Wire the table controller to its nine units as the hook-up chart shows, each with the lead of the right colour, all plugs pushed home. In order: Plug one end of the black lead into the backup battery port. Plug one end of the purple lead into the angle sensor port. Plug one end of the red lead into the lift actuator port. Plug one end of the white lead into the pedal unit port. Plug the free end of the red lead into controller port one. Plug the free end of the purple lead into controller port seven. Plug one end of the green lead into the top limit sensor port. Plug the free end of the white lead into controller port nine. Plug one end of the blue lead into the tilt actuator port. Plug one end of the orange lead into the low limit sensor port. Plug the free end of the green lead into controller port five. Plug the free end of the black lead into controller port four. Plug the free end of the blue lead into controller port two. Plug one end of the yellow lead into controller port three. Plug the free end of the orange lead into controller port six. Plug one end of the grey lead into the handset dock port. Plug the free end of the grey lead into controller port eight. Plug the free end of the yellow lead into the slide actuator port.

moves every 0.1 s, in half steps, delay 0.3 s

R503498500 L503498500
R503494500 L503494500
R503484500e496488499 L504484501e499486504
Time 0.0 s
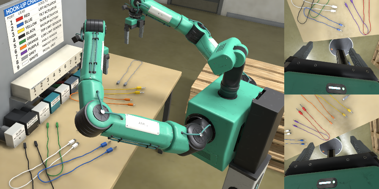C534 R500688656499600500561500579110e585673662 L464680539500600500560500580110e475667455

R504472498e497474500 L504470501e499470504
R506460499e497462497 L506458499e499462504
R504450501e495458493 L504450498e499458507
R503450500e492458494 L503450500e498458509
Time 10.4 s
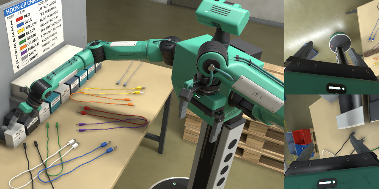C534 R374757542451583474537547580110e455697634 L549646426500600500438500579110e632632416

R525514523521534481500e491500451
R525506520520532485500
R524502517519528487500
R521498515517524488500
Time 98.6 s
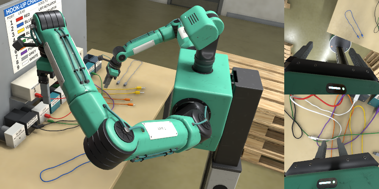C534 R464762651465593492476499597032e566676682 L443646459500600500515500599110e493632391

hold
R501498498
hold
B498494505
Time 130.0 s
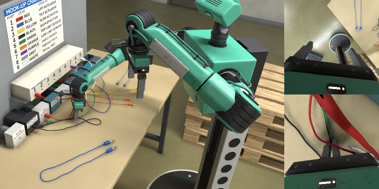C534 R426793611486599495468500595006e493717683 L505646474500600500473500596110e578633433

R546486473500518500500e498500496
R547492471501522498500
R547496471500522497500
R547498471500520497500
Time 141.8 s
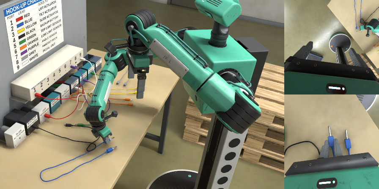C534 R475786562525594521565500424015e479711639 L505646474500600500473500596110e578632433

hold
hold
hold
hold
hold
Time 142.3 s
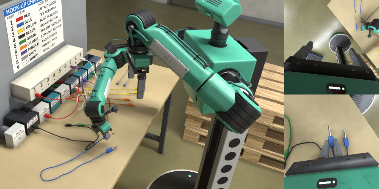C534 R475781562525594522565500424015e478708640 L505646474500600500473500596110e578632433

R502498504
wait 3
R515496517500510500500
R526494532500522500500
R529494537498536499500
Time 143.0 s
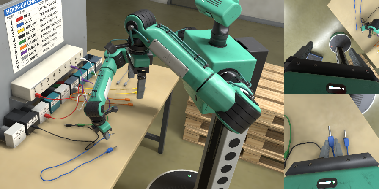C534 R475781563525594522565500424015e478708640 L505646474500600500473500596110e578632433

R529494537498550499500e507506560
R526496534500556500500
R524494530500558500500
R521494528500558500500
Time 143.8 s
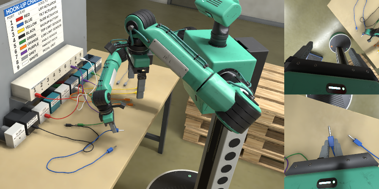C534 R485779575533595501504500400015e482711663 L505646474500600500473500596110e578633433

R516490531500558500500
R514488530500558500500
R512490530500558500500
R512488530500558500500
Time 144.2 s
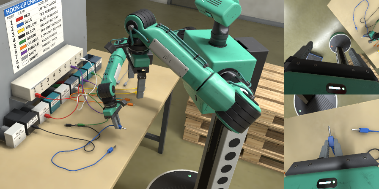C534 R488777581530594486459500409015e488712678 L505646474500600500473500596110e578633433

R512488530500558500500
R510488532500558500500
R507486532500558500500
R506486531498558499500
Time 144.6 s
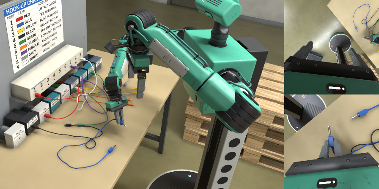C534 R491775588521594474424499436015e495711691 L505646474500600500473500596110e578632433

R506484531498560499500
R506484531501558498500
R504486529500558500500e524488530
R502486530500558500500
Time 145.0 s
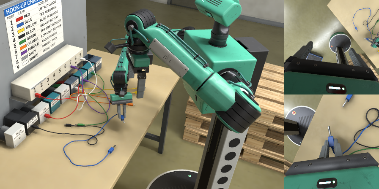C534 R492772595508594467403499476015e503709703 L505646474500600500473500596110e578632433

R499488530500558500500
R496490530500560500500
R493492531500560500500
R489496530501558498500
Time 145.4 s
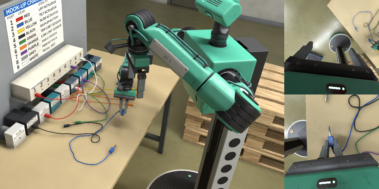C534 R492769601493594466402500521015e509707711 L505646474500600500473500596110e578633433

R486498527500558500500
R483500524500560500500
R481502523500558500500
R478504521502558501500
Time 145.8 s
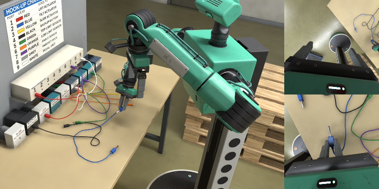C534 R490768608479594473421500562015e514707714 L505646474500600500473500596110e578633433

R478506518502558501500e490518484
R476508517500558500500
R475510515500560500500
R473512511500560500500
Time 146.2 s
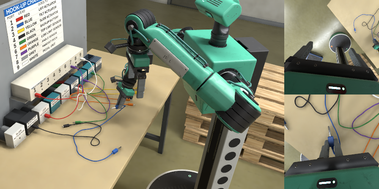C534 R485769613469594485456500590015e515710714 L505646474500600500473500596110e578633433

R469514513500558500500
R463516514500556500500
R459518516502552501500
R460520514502534501500e488512480
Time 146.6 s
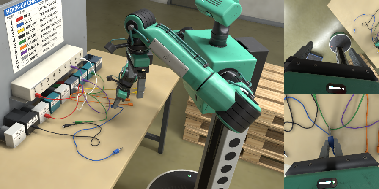C534 R479772616466594499501501600015e513716709 L505646474500600500473500596110e578632433

R464518512500518500500
R478508508
hold
hold
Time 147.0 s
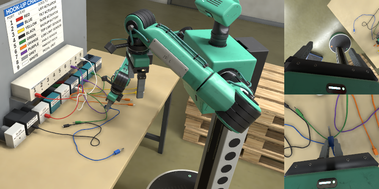C534 R470776619468594511533500594015e511720704 L504646474500600500473500596110e578632433

hold
hold
hold
R503500500
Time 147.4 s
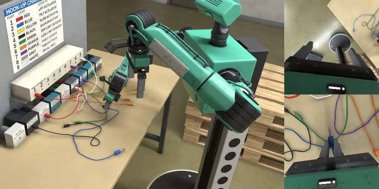C534 R468777620468594511534501594015e510720703 L505646474500600500473500596110e578632433

hold
hold
R501498498499502502500
hold
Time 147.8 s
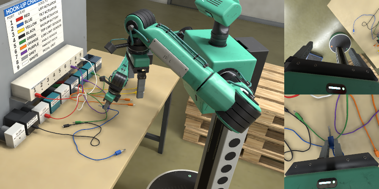C534 R468777619468594511534501594015e510721703 L505646474500600500473500596110e578632433

R502498501500500500500
R496500505
R480504509
R465508515
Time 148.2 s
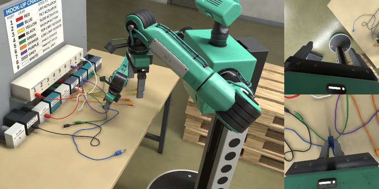C534 R468777619468594511535501594015e510721703 L505646474500600500473500596110e578632433

R454512519
R449514521
R448512522
R448510522
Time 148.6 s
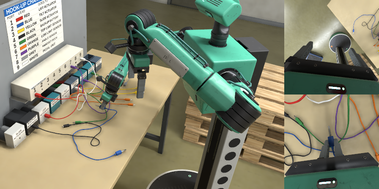C534 R462779622468594511535501594015e510720703 L505646474500600500473500596110e578632433

R450510524
R449510525
R449510528
R453508529e490490497
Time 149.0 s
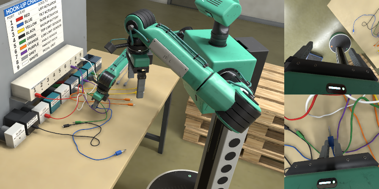C534 R449782627468594511535501594015e509719703 L505646474500600500473500596110e578632433

R455506533
R455504536
R458502538
R460502542
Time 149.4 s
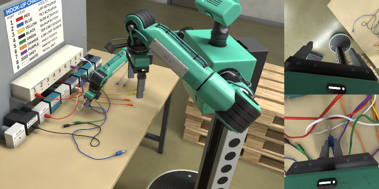C534 R437785634468594511535501594015e508717703 L505646474500600500473500596110e578633433

R457502540
R457500534
R461498525
R470498517
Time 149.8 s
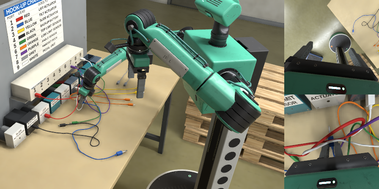C534 R429786642468594511535501594015e508716704 L505646474500600500473500596110e578632433

R480498509502500501500
R488498505
hold
hold
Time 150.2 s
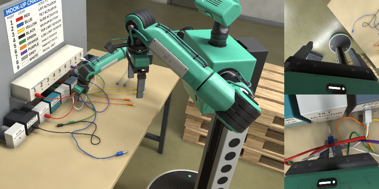C534 R420786647468594511535501594015e506716702 L504646474500600500473500596110e578632433

R502496501
hold
hold
hold
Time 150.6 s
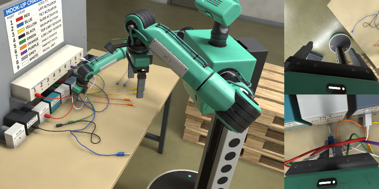C534 R420786647468594511535501594015e506716702 L505646474500600500473500596110e578632433

hold
R497498500499502502500
R492496501499504502500
R489496504
R491498505
R491498505
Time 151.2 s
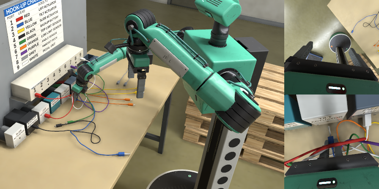C534 R419786647467594511536501593015e506716701 L505646474500600500473500596110e578633433

R489496504
R485496506
R482498509
R482498509
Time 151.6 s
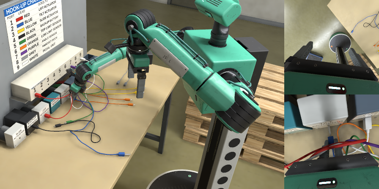C534 R416786648468594511536501593015e505716700 L505646474500600500473500596110e578632433

R480498509
R478498511
R478498511
R478500511
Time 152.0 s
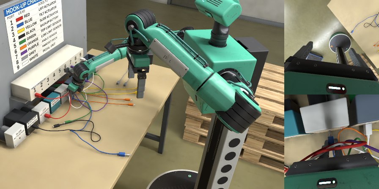C534 R413785649468594511536501593015e504716699 L505646474500600500473500596110e578632433

R484500507
R491498505
hold
R497498503
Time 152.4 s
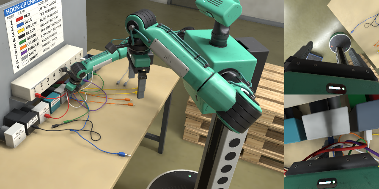C534 R410785651468594511536501593015e502716697 L505646474500600500473500596110e578633433

R504498501
Re499494502
R504498501
hold
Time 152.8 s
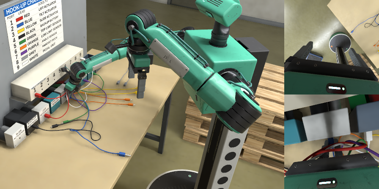C534 R409785651468594511536501593015e502716697 L505646474500600500473500596110e578633433

hold
R504498501502500501514
R504498501500500500513
hold
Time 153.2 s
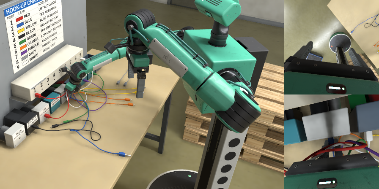C534 R409785651468594511536502593015e502715698 L504646474500600500473500596110e578632433

hold
hold
hold
R503496500
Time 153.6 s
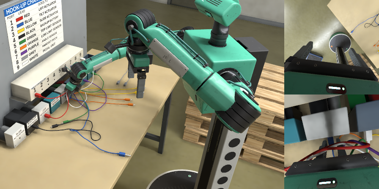C534 R410785651468594511536502593028e502715698 L505646474500600500473500596110e578632433

R514480496
R528462492
R547446484
R563440477500498500500
R574444475500486500500
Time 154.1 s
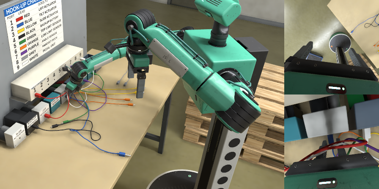C534 R412783650468594511536501593028e503715699 L504646474500600500473500596110e578632433

R577456475501472498500
R569466479501458498500
R556476482501448498500
R548482485500442500500
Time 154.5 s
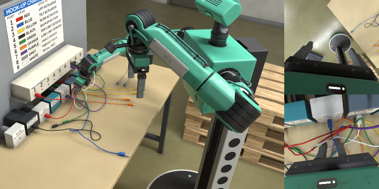C534 R428770644466594508526501597028e509709709 L505646474500600500473500596110e578632433

R544484490498442499500e525468533
R545484493498442499500e524468530
R546486494500444500500e526470529
R547490497500444500500
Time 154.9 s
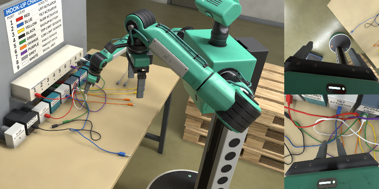C534 R437766641465594496489500599028e514705715 L505646474500600500473500596110e578632433

R545490498500442500500
R547492502501442498500
R549494504501444498500
R546496504500444500500
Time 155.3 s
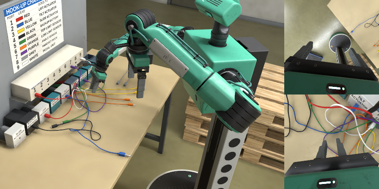C534 R447763640470594482448500585028e520697722 L505646474500600500473500596110e578632433

R545498508500442500500
R546500510500442500500
R548500511500444500500
R548500511500442500500
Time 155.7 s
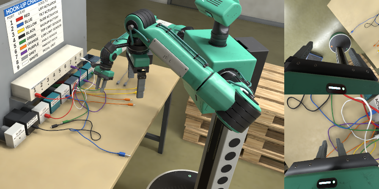C534 R457763641480594472416499555028e526692726 L505646474500600500473500596110e578632433

R545502511500442500500
R545502511500444500500
R545502511500444500500
R546502510500442500500
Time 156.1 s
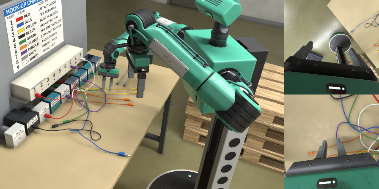C534 R467763643494594466401499513028e530688729 L505646474500600500473500596110e578632433

R546506510501442498500
R545508511501442498500
R544510510500444500500
R544514510500444500500
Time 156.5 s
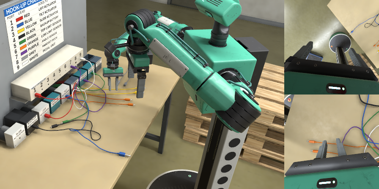C534 R478765646511594468406499465028e532687730 L505646474500600500473500596110e578632433

R542518509500444500500
R541520510500442500500
R538524510500442500500
R536526509500444500500
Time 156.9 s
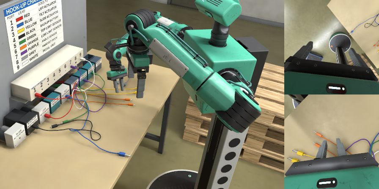C534 R486767648522594475426499432028e532688730 L505646474500600500473500596110e578632433

R536528509500444500500e483514489
R536532509500446500500
R534532509502450501500
R532530508502462501500
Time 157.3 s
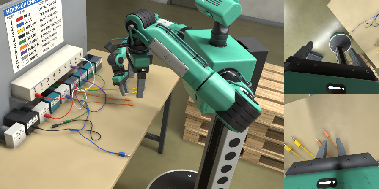C534 R495773650531594487463499407028e530691729 L505646474500600500473500596110e578632433

R526524506500476500500
R515512504
R504502501
hold
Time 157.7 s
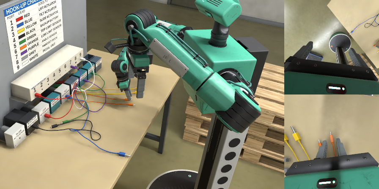C534 R501781652533594498496500400028e528694727 L505646474500600500473500596110e577633433

hold
R500512500
R500528500
R501540498
R501542498
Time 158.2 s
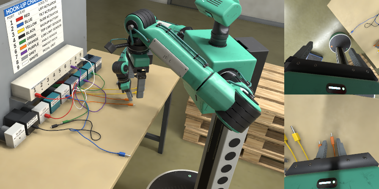C534 R502782652533594499498499400028e528695727 L505646474500600500473500596110e577633433

R500532500502502501500
R503518500
R503508500500500500500
hold
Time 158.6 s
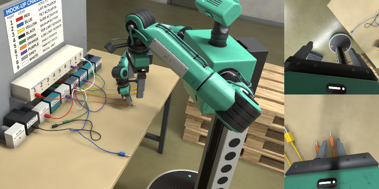C534 R502791652533594499497500400028e527699725 L504646474500600500473500596110e577633433

hold
R502498501500500500472
hold
hold
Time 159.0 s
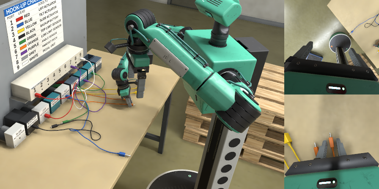C534 R502793652534594499497500400028e526700725 L505646474500600500473500596110e578633433

R501498498
R501494498
R501478498
R503460500
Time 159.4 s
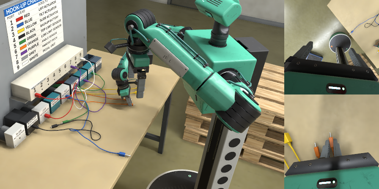C534 R502793652534594499497500400011e526700725 L505646474500600500473500596110e578633433

R503450500
R503450500
R502466501
hold
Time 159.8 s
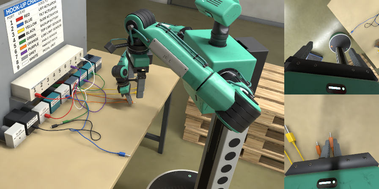C534 R502787652533594499497500400011e527698726 L504646474500600500473500596110e577633433

hold
hold
hold
R507494482500512500500
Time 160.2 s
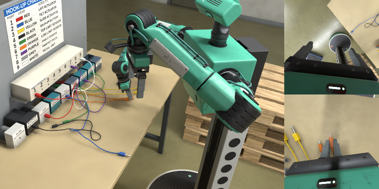C534 R502781652534594499497500400011e528695727 L505646474500600500473500596110e578633433

R511488465500524500500
R511484458500536500500
R513484456500548500500
R511486455500556500500
